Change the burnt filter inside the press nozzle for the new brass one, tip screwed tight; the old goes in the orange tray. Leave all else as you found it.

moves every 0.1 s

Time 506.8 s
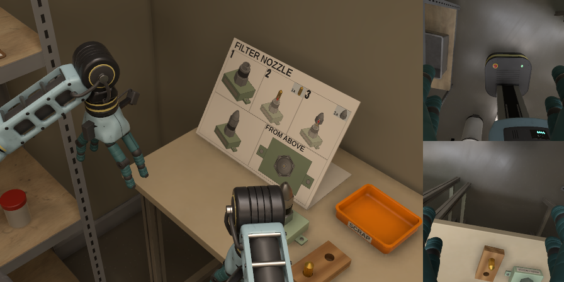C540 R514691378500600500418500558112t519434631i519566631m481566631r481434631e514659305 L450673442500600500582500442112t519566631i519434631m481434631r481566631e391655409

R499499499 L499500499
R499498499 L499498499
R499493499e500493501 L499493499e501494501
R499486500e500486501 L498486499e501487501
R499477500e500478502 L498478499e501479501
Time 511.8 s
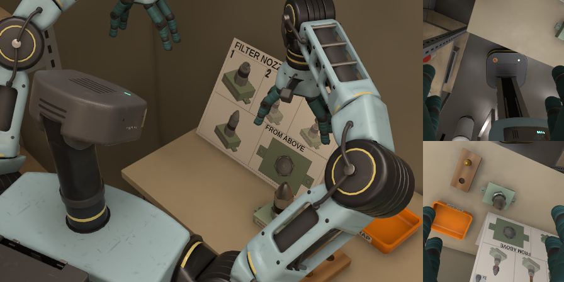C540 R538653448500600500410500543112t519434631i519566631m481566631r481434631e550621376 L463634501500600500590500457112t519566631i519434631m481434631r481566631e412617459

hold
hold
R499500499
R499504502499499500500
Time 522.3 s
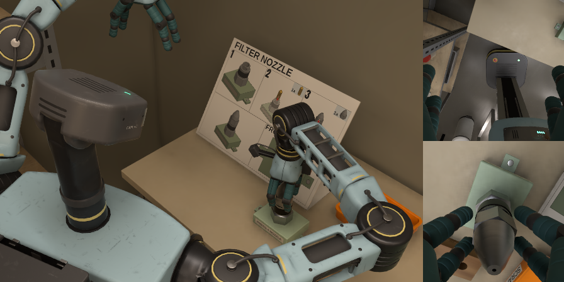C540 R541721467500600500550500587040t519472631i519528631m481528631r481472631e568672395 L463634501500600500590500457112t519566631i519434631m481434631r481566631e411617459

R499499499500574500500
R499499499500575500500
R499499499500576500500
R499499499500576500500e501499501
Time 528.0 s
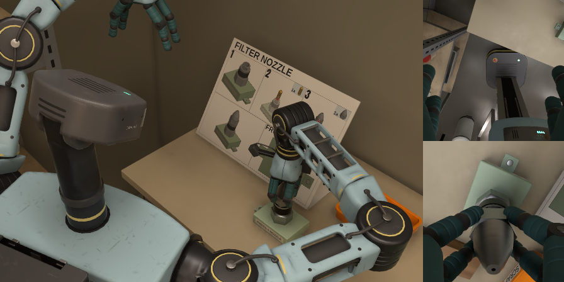C540 R541720467501600500531500595018t519483630i519517631m481517630r481482631e568672395 L463634501500600500590500457112t519566631i519434631m481434631r481566631e411617459

R500499499500467500500t500499500i500499500m500499500r500499500
Rt500498500i500502500m500502500r500498500
R500499499t500496500i500504500m500504500r500496500
Rt500492500i500509500m500509500r500493500
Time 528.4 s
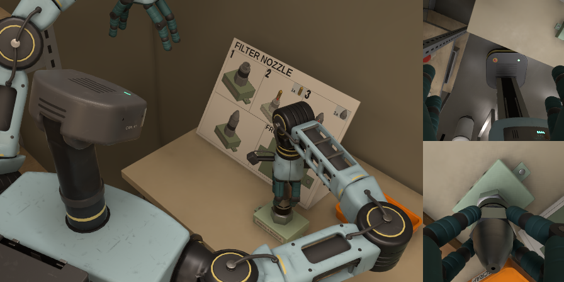C540 R541720467501600500503500600024t520480630i519520631m481520631r481478631e568672395 L463634501500600500590500457112t519566631i519434631m481434631r481566631e411617459

Rt499491501i500509500m500510500r500492500
Rm500507500r500495500
Rt499497500i500503500m500503500
R499499499500512500500e499497500
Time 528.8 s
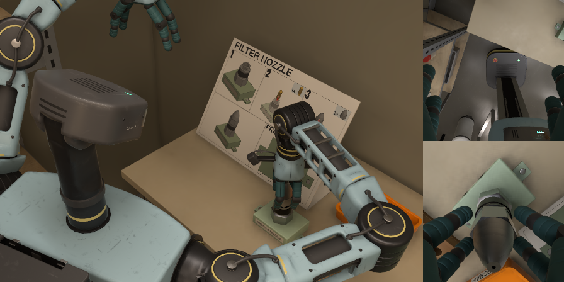C540 R541720467500600500503500600041t519472631i519528631m481528631r481472631e569672395 L464634501500600500590500457112t519566631i519434631m481434631r481566631e411617459

R499500499500535500500
R499500499500555500500i500499500
R499499499500566500500
R499499499500569500500
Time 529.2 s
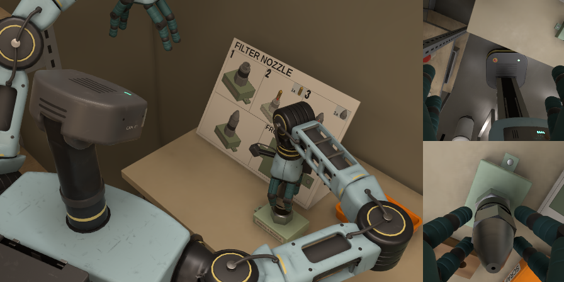C540 R541720466500600500548500588041t518472631i519528631m481528631r481472631e568672395 L463634501500600500590500457112t519566631i519434631m481434631r481566631e411617459

R499499499500569500500
R499500499500569500500e499498501
R499500499500570500500
R499500500501570500500
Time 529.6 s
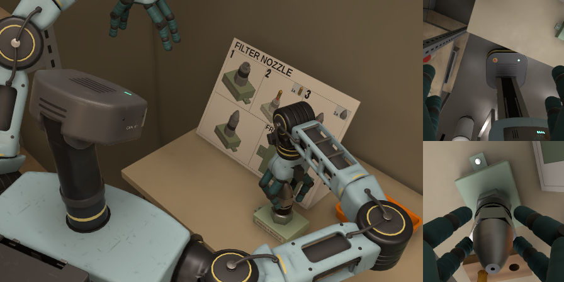C540 R541720466500600499595500530040t518472631i519528631m481528631r481472631e568672395 L463634501500600500590500457112t519566631i519434631m481434631r481566631e411617459

R499499499501570500500
R499500499500570500500
R499500499500569500500
R499500499500569500500
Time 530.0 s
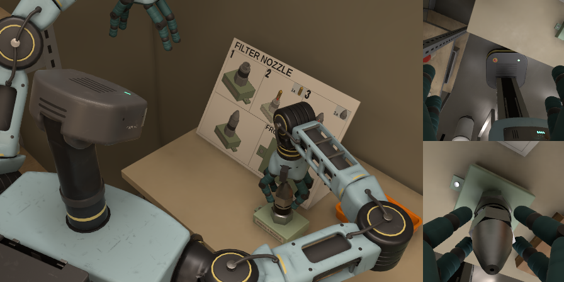C540 R541720466500600500589500455040t518472631i519528631m481528631r481472631e568672395 L463634501500600500590500457112t519566631i519434631m481434631r481566631e411617459

R499499500500569500500e499498500
R499499499500570500500
R499499499500570500500
R499500499500570500500
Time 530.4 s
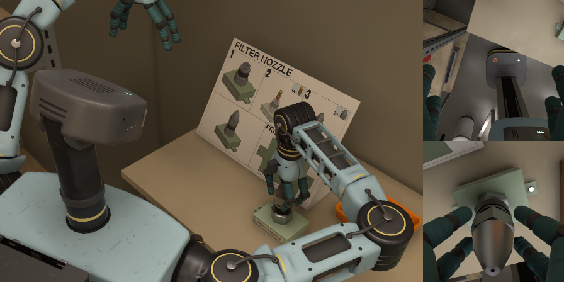C540 R541720466500600500542500409040t518472631i519528631m481528631r481472631e569672395 L463634501500600500590500457112t519566631i519434631m481434631r481566631e411617459

R499500499500570500500
R499500499500570500500
R499500499499570500500
R499500500499569500500e499497501
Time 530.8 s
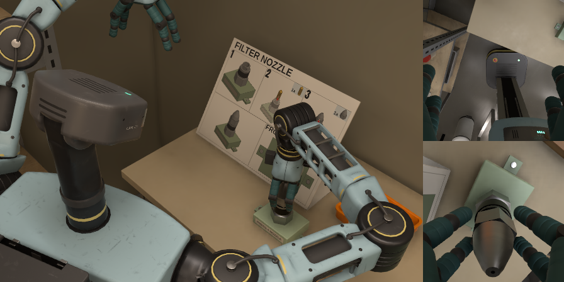C540 R541720466500600500467500406040t518472631i519528631m481528631r481472631e569672395 L463634501500600500590500457112t519566631i519434631m481434631r481566631e411617459

R499499500500569500500
R499499500500569500500
R499499499500570500500
R499499499500570500500
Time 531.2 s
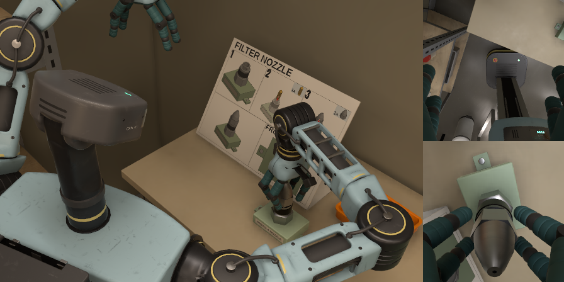C540 R541720467500600500407500463040t518472631i519528631m481528631r481472631e569671395 L463634501500600500590500457112t519566631i519434631m481434631r481566631e412617459

R499499499500570500500
R499499499500566500500t500504500i500495500m500495500r500505500
R499500499500558500500
R499500499500544500500t500504500i500495500
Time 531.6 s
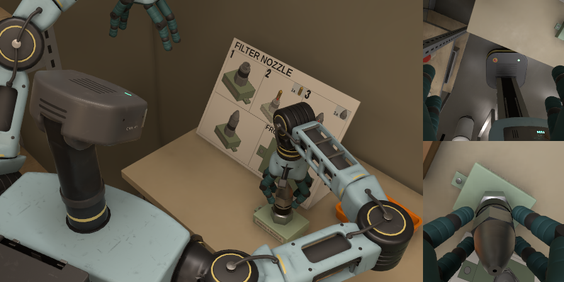C540 R541720466500600500406500535035t518474631i519525631m481525631r481475631e569671395 L463634501500600500590500457112t519566631i519434631m481434631r481566631e412617459

R499500499500526500500t500504500i500495500m500495500r500505500
Rt500504500i500495500m500495500r500505500
R499499499500504500500t500504500i500495500
Rt500504500i500499500m500495500r500505500
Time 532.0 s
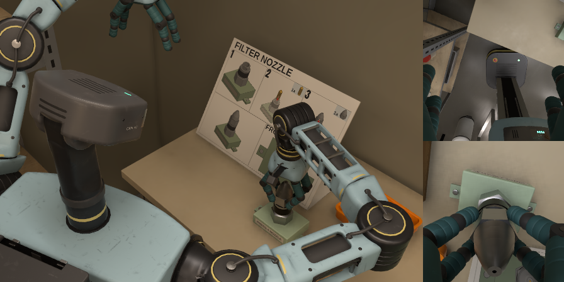C540 R541720466500600500417500555026t518479631i519521631m481521631r481480631e569672395 L463634501500600500590500457112t519566631i519434631m481434631r481566631e412617459

Rt500504501i500501500m500501500r500499500
Rt500504501m500501500
R499500499500490500500t500509497i500482494m500483494r500516494
R499500500500471500500t500518491i500467484m500468484r500531485
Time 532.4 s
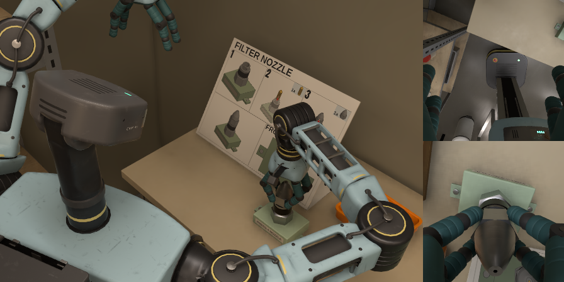C540 R541720466500600500414500551021t518483631i519520631m481520631r481482631e569672395 L464634501500600500590500457112t519566631i519434631m481434631r481566631e412617459

R499499500500452500500t500518491i500466483m500467484r500531485e499498502
R499499500500437500500
R500499499500429500500t500520491i500466481m500467482r500533482
R500499499500426500500t500522488i500462477m500464478r500537478
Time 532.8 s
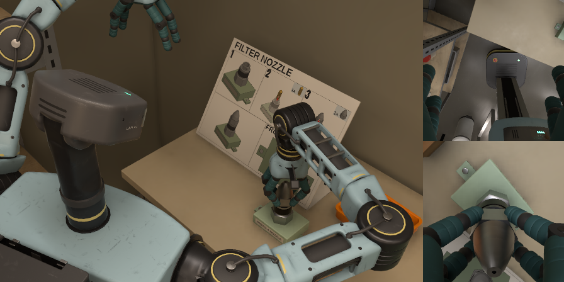C540 R541721466500600500401500487019t519483630i519518631m481518630r481482630e569671395 L463634501500600500590500457112t519566631i519434631m481434631r481566631e411617459

R500499499500425500500t500525487i500459474m500461475r500540475
R499499499500424500500t499524487
R499498499500424500500
R499498499500424499500e499498502
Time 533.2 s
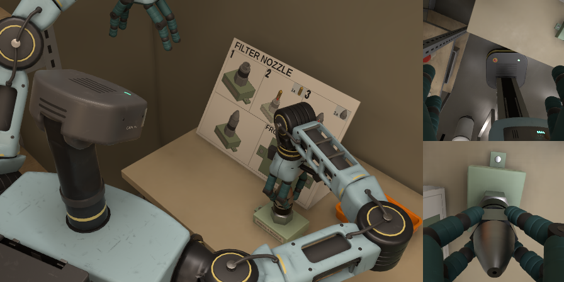C540 R541721467499600500443499418019t519484630i519518631m481518630r481482630e568672395 L463634501500600500590500457112t519566631i519434631m481434631r481566631e411617459

R499498499501424499500
R499499499501424499500
R500499499500424500500
R500499499500424500500
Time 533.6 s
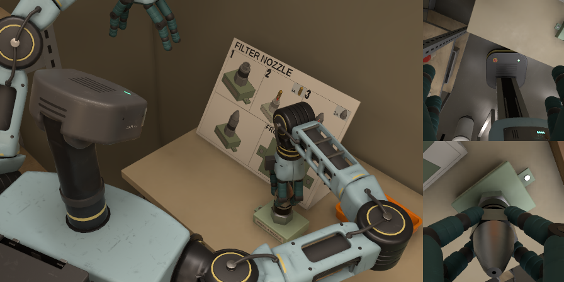C540 R541720467500600499523500403019t519483630i519518631m481518630r481482630e568672395 L463634501500600500590500457112t519566631i519434631m481434631r481566631e411616459

R500499499500424500500
R500499499501424500500
R500499499501424500500e499497500
R500499499501424500500
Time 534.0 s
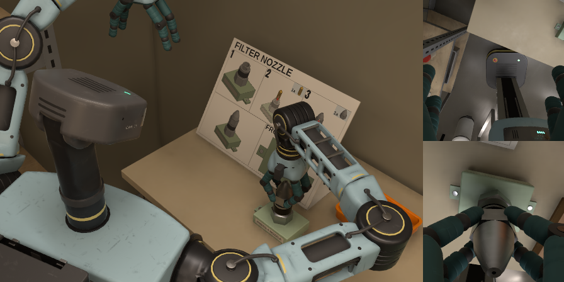C540 R541720467500600499587500451019t519483630i519518631m481518630r481482630e568672395 L463634501500600500590500457112t519566631i519434631m481434631r481566631e411616459

R500499499501424500500
R500499499500424500500
R500499499500424500500
R500499499500424500500
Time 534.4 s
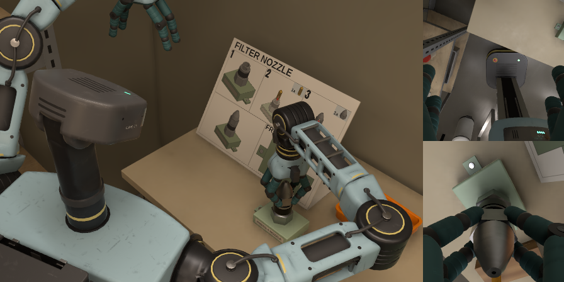C540 R541720467500600499595500532019t519483630i519518631m481518630r481482630e568672396 L463634501500600500590500457112t519566631i519434631m481434631r481566631e411617459

R500499499501424500500
R500499499501424500500
R500499499500427500500
R500499499500432500500
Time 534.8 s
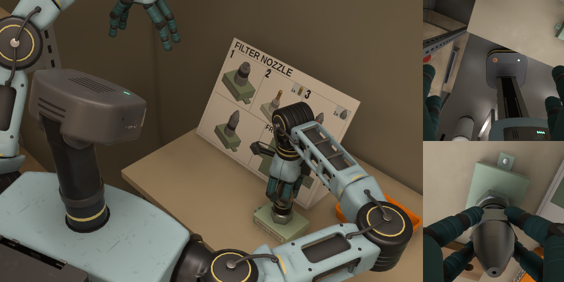C540 R541720466501600500541500591019t519483630i519518631m481518630r481482630e568672395 L463634501500600500590500457112t519566631i519434631m481434631r481566631e411617459

R500499499500447500500t500513495i500477490m500478490r500522490
R500499499500467501500t500499500i500499500m500499500r500499500
Rt500498500i500502500m500502500r500498500
R500499499t500496500i500504500m500504500r500496500
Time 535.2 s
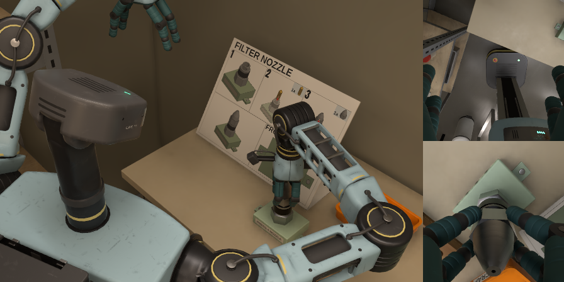C540 R541720467500600500505500600024t519481630i519521631m481519631r481479631e569673395 L463634501500600500590500457112t519566631i519434631m481434631r481566631e411617459

Rt500492500i500508500m500508500r500493500
Rt499491501i500509500m500509500r500492500
Ri500507500m500507500r500494500
Rt499497501i500503500m500503500r500497500
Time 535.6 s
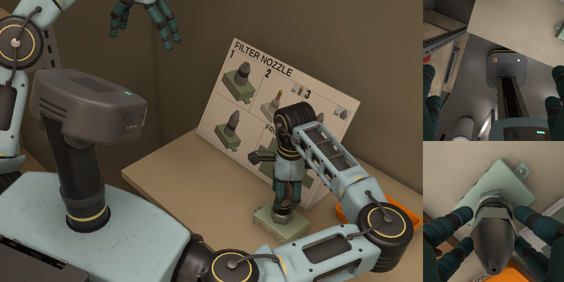C540 R541720466500600500504500600041t519472631i519529631m481528631r481472631e569673395 L464634501500600500590500457112t519566631i519434631m481434631r481566631e411617459

R499499499500512500500e500497501
R499499499500534500500i500499500
R499499499500555500500
R499500499500566499500
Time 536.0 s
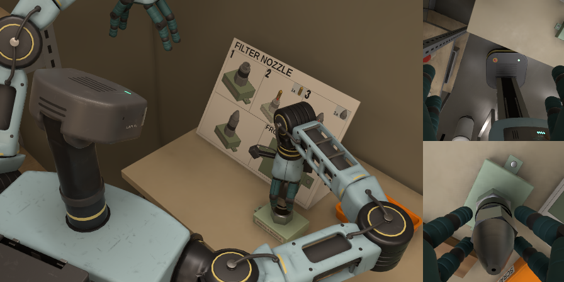C540 R541720466500600500540500591041t518472631i519528631m481528631r481472631e569672395 L463634501500600500590500457112t519566631i519434631m481434631r481566631e411616459

R499500500500569499500
R499500500500569500500
R499499499500570500500e500498502
R499499499500570500500 Le504504501
